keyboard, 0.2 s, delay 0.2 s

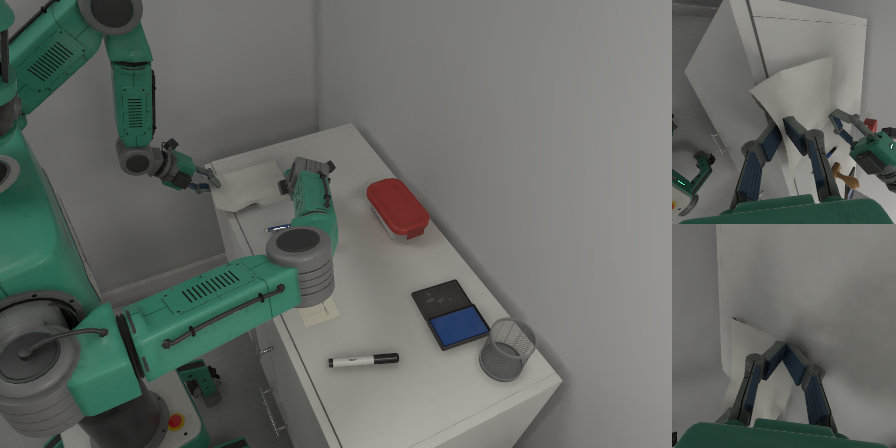R -110 875 932, -25 75 61, 29 66 -69, 0. L -301 855 923, 63 71 30, 64 -70 31, 2. Base. Camera 1709, 0 73 68, 100 -1 0

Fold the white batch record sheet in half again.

L> d6 r9 w3 k3 j7 x2
